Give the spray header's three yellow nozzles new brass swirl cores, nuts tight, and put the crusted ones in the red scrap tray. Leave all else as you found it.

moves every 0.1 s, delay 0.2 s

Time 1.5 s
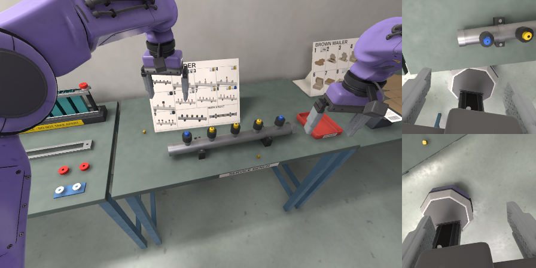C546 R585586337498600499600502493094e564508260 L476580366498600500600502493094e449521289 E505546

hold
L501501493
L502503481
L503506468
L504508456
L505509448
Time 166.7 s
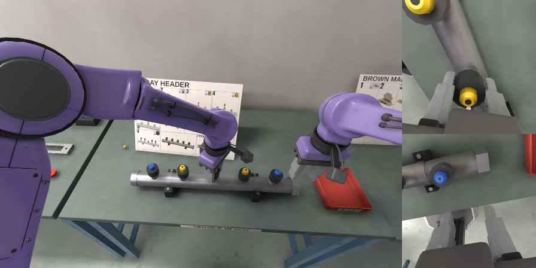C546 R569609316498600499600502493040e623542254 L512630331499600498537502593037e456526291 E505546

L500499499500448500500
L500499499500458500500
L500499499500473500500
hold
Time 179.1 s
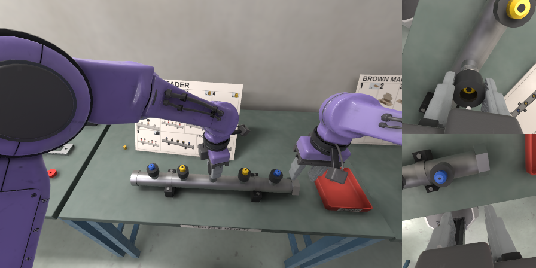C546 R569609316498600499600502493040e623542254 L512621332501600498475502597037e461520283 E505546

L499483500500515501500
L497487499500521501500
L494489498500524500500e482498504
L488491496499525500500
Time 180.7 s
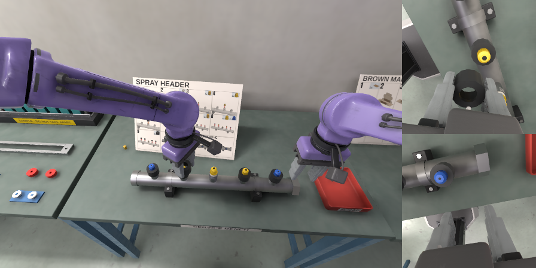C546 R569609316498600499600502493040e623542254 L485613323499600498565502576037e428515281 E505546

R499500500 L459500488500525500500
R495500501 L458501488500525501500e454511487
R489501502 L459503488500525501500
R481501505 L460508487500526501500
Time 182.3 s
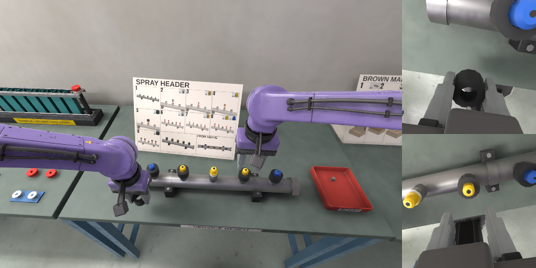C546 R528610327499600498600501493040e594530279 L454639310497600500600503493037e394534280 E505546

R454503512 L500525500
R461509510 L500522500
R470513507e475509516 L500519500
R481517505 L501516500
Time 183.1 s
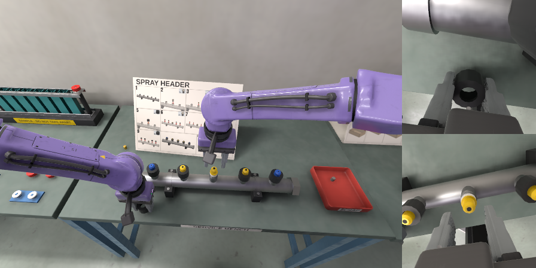C546 R511617331498600498600501493040e577533289 L454650310497600500600503493037e397539287 E505546

L500500500
hold
hold
hold
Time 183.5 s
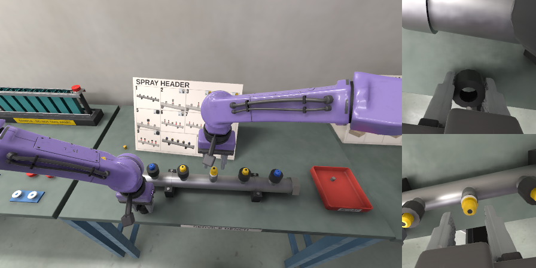C546 R511617331498600499600502493040e577534289 L454651310497600500600503493037e397539288 E505546

R501506500 L500502500
R501511500 L500504500
R501517500 L500506500
R500519500 L500506500
R500517500
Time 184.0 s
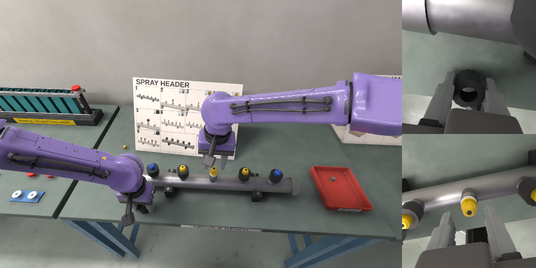C546 R511619331498600499600502493040e576534290 L454651310497600500600503493037e397540288 E505546

R500514500 L500503499
hold
hold
R500502500 L500500500
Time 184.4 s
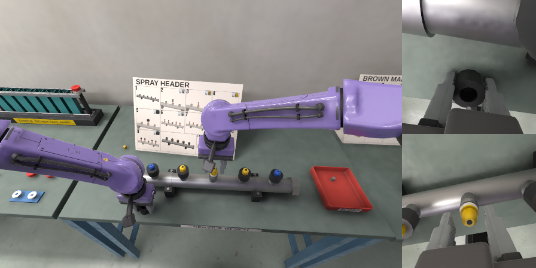C546 R511624331498600499600501493040e576536291 L454653310497600500600503493037e398540289 E505546

hold
hold
hold
R500499500500500500460 L500500500500500500519
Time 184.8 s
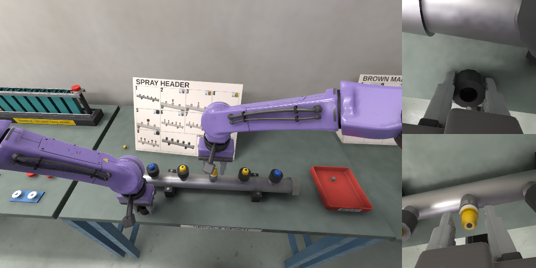C546 R511625331498600499600502493040e575536291 L454653310497600500600502493037e398540289 E505546

hold
hold
hold
hold
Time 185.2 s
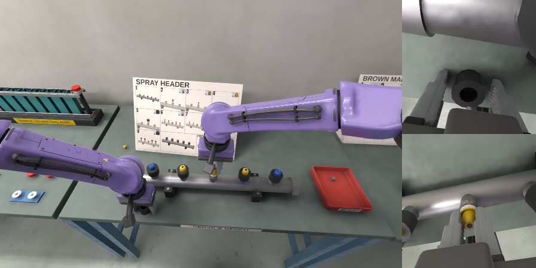C546 R511625331498600499600502493018e575536291 L454653310498600500600502493056e398540289 E505546

hold
R500498500 L500494500
R500496500e502501500 L500487500e493497492
R500493500 L500478500
R500490499 L500470499
R500486499 L499463500
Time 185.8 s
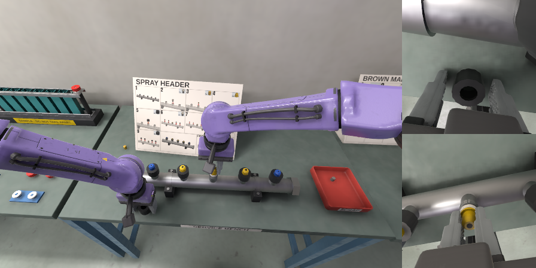C546 R511624331498600499600502493018e576536291 L454651310497600500600503493056e396539287 E505546

R500483499 L497458500e486486473
R500482499 L489455502500501500500
R501482497 L479455505500503500500
R504485489 L464462508499507500500e466509457
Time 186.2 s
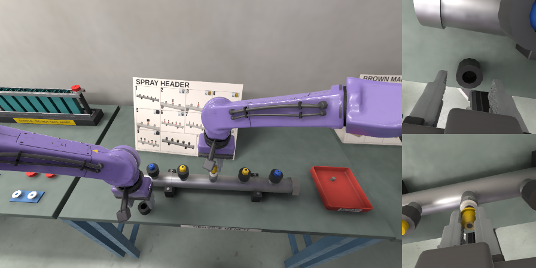C546 R511620331498600499600502493018e576534290 L453638310498600500600502493056e392535279 E505546

R508489479 L452470511499511500497
R512494469e519489486 L441479514499514500507e459533456
R515498462 L436485517500516501496
R517503456 L438490526500518501500e473535473
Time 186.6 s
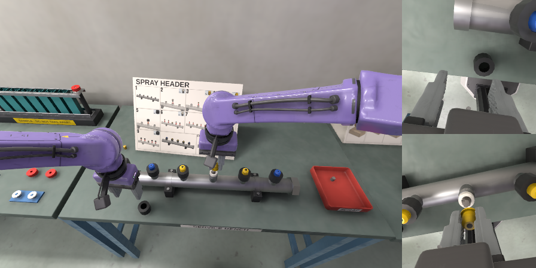C546 R513615326498600499600502493018e580531286 L440627314499600500599502484053e381540265 E505546

R518510454 L443493537500519501494
R515523459e516498491 L457495551499519502500
R513536469 L471497563499518502496
R508547481 L485499570500518502500
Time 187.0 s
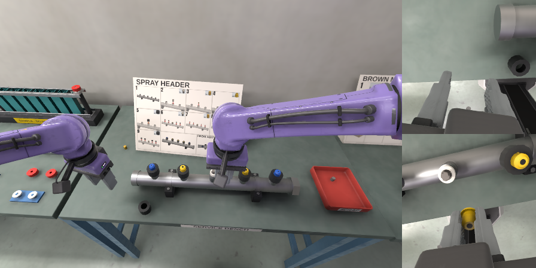C546 R518618313498600499600502493018e587528281 L422624324499600501594501465045e374549259 E505546

R504552490e492517518 L494500574500518501497
R502552496 L499501574501518500500
R500550498 L500501572501518500497e535503553
R500545499 L501501569502517500500
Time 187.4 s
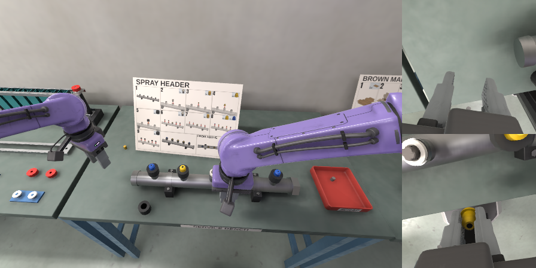C546 R520633308499600498600501493018e585532285 L417623345497600500585502448038e383544275 E505546

R500540500 L501502564501516500500
R500533500e490516513 L501505559501513500500
R500525500 L501510552501510500500
R500516499 L501518539
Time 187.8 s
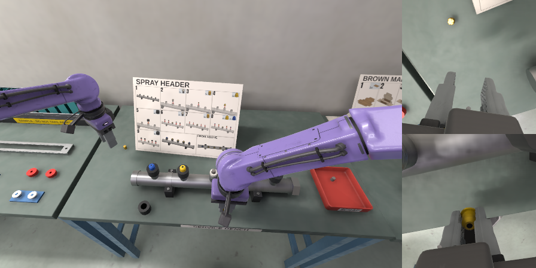C546 R520645308499600498600501493018e581537291 L417623363498600500576502436035e395547290 E505546

L501524527502504500503
L501526514
L501524507
L500517502501500500496
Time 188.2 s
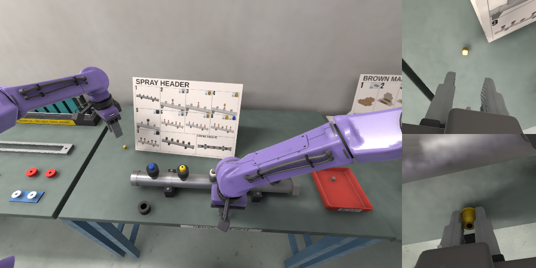C546 R520650308498600499600502493018e580539292 L417628375498600500572502430038e401552298 E505546

L500510501
hold
L500501500
hold
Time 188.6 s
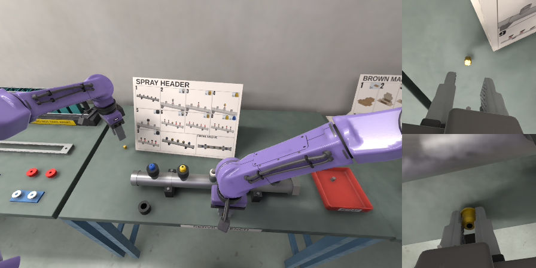C546 R520650308498600499600502493018e580539292 L417633376498600501571502430034e402554299 E505546

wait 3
R500502500 L500507501
R500505500 L499515501
R500506500 L499525501
R500506501 L499530501e501516506
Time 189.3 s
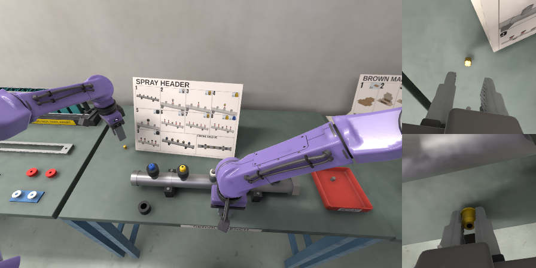C546 R520650308498600499600502493018e579540292 L417634376498600502572503430034e402555299 E505546

L500532501
R500503500 L500531500
L500527500
L500521499
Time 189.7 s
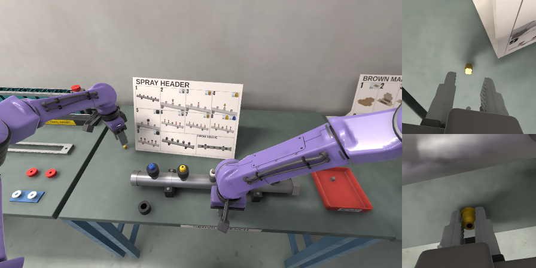C546 R520652308498600499600502493018e579541293 L417645376498600501572502430034e403560301 E505546

L500515500
L500510500
hold
hold
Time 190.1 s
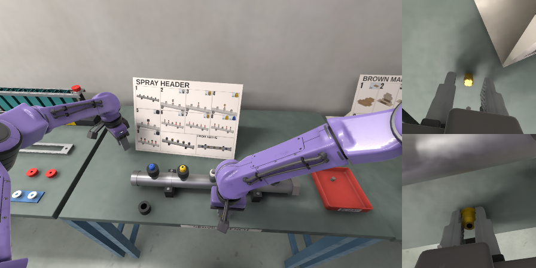C546 R520652308498600499600502493018e579541293 L417650376498600501572502430034e404562302 E505546

hold
hold
R500500500500500500516 L500500500500500500466
hold
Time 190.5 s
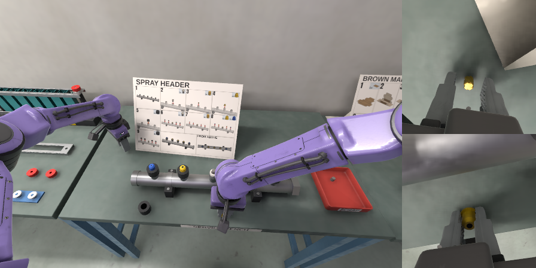C546 R520652308498600499600502493018e579541293 L417651376498600502571503430034e404563302 E505546

hold
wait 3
R500494500 L500495499
R500487500e506495495 L500489499
R500479500 L500481500
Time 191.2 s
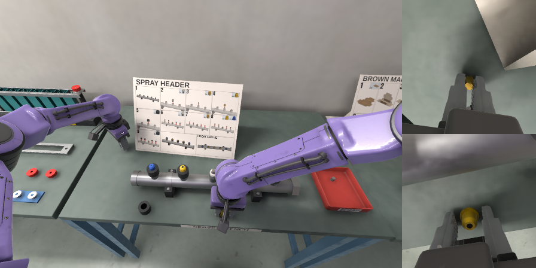C546 R520652308498600499600502493034e579541293 L417651376498600501571502430012e404563302 E505546

R501472500 L501474500
R500464500 L501466500
R500458500e513482484 L501461499
R500453500 L501456495500499500500
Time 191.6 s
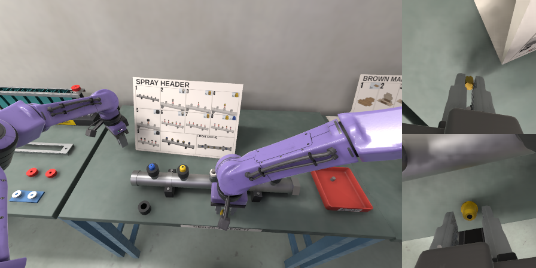C546 R520643308498600499600502493034e581537290 L417642376498600502572503430012e403559301 E505546

R500450501500500500503 L502453489500498500500e489477485
R499448505 L504454479499492500500
R496450512500500500496 L506456470499486500500
R491460524e498493496 L509461461499480500500
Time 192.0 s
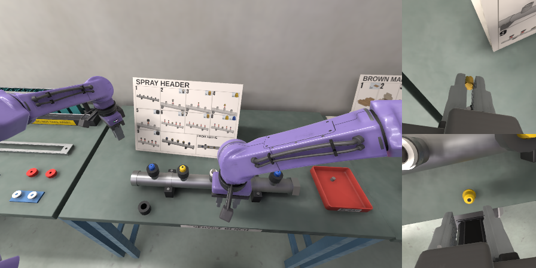C546 R519627309498600499600502493037e586530284 L418628373498600502574503433012e400551297 E505546

R487472535 L512467455499478500500
R485485542 L519474453499477500500e483473467
R484494544 L525480454499477500500
R484500541 L530485456499477500500
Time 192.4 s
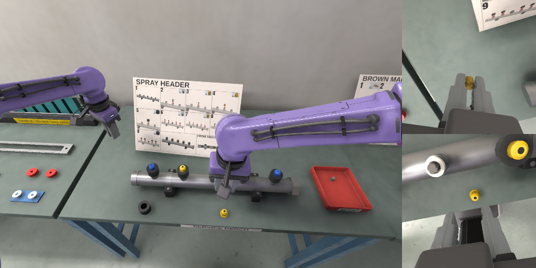C546 R516619318498600499600502493032e584529284 L421619362497600502586503449012e394542287 E505546

R486503535 L533489459499478499500
R490507526e485513514 L534493462499479499500
R494510517 L533495465499480499500
L530496469499483500500e506484491
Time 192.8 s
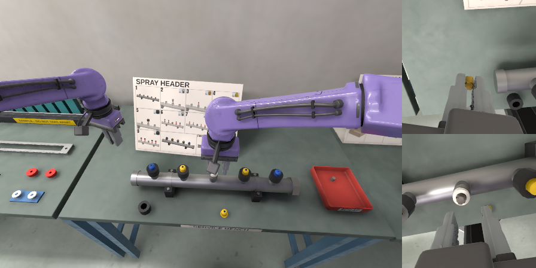C546 R512619329498600498600502493032e578533289 L431615349498600501596503471012e393535280 E505546

L526497473499485500500
R500502501 L521498478500488500500
L516498483500491500500
L510499489500494500500
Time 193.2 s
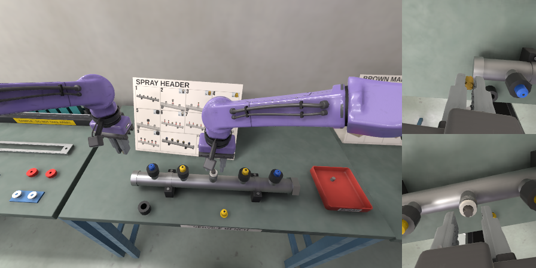C546 R511621331498600499600502493032e577535290 L441614339497600500599503489012e395530277 E505546

hold
hold
hold
hold
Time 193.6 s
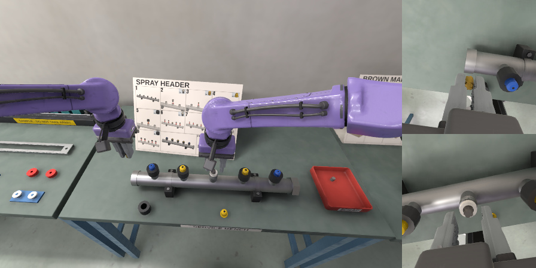C546 R511622331498600499600502493032e577535290 L443614337497600500600503493012e396529276 E505546

R499504500
R499508499
R499513499
R499514499
hold
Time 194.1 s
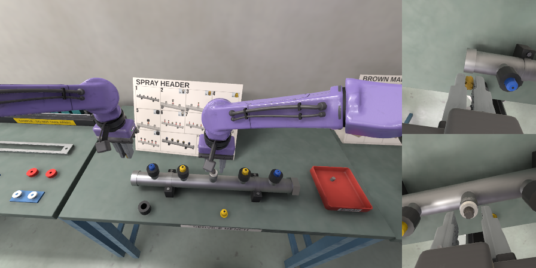C546 R511624331498600499600502493032e576536291 L443614337497600500600503493012e396529276 E505546

hold
R500502499
hold
hold
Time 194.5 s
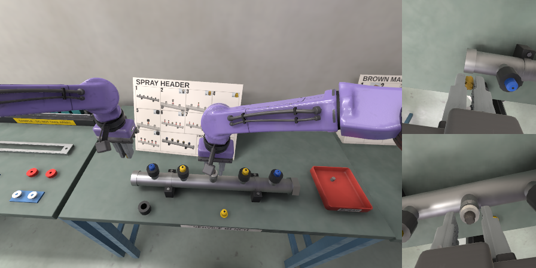C546 R511626331498600499600502493032e576536291 L443614337497600500600503493012e396529276 E505546

hold
R500500500500500500468
hold
hold
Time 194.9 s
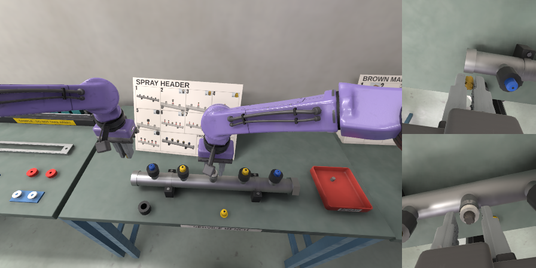C546 R511626331498600499600502493011e576536291 L443614337497600500600503493012e396529276 E505546

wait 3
R500497500
R500495500
R500492500
R500489500e502499498
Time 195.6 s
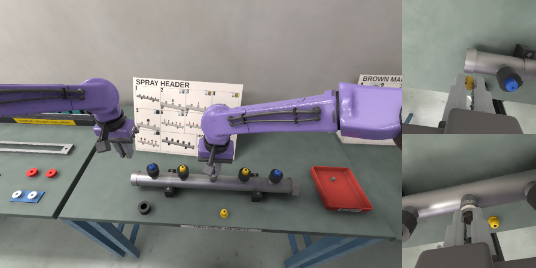C546 R511625331498600499600502493011e575536291 L443614337497600500600503493012e396529276 E505546

R500486500
R500484500
R500482500
R500482499
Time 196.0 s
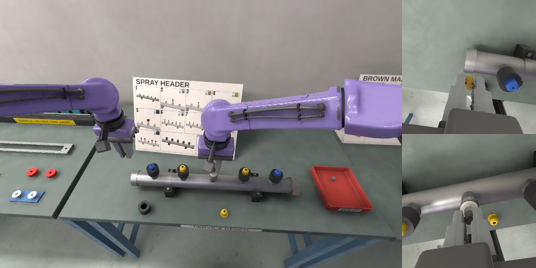C546 R511622331498600499600502493011e576535290 L443613337497600500600503493012e396529276 E505546

R499486499
hold
R500497500
hold
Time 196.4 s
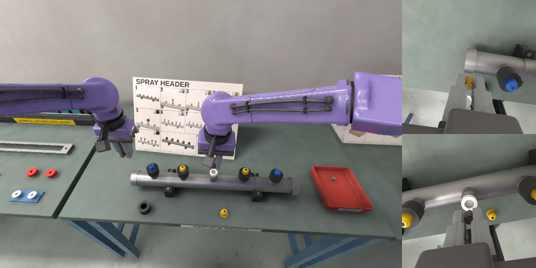C546 R510617331498600499600502493011e577533289 L443613337497600500600503493012e396529276 E505546

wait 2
R505498499
R511497499
R520495499
R527495499e523499493
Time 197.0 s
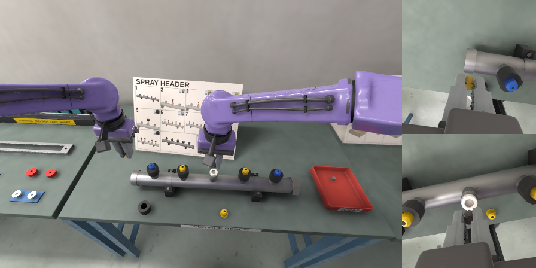C546 R512617331498600499600502493011e578533288 L443613337497600500600503493012e396529276 E505546

R535495499
R541497499 L501500500
R547498500e536503485 L504500499
R551499500 L509500499
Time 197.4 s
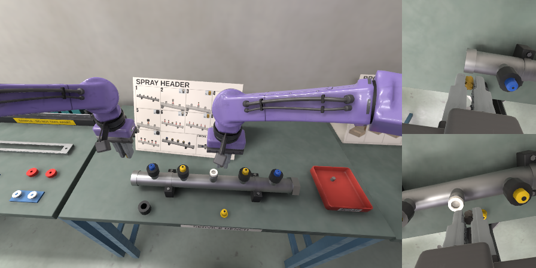C546 R519615330498600499600502493011e586532285 L443614337497600500600502493012e396529276 E505546

R556499500 L515500498
R560500500e541508477 L520500497
R564501499 L526499496
R567500500e543514472 L530499496
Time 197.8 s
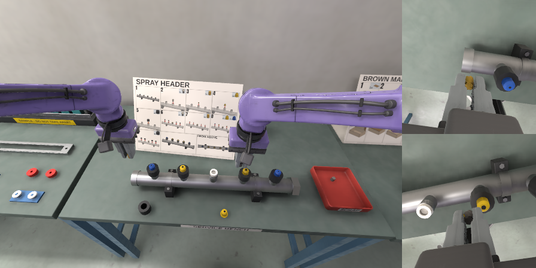C546 R535615331498600499600502493011e598534279 L445614337497600500600503493012e398528277 E505546

R570500500 L535500496
R572499501 L538500496e522494513
R574499501e538519468 L541500495
R575500501 L544500495
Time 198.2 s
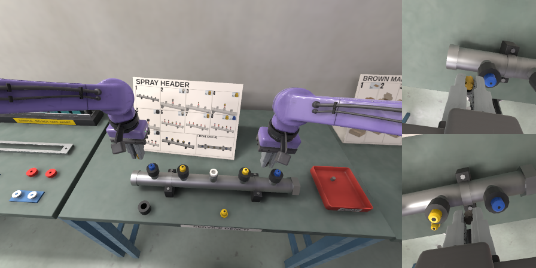C546 R556615331497600499600503493011e611538270 L455614336497600500600503493012e405525281 E505546

R576500500 L547500494
R577501500e528524469 L548500494
R576504500 L549500494
R574509500 L550500494500500499500e534498512
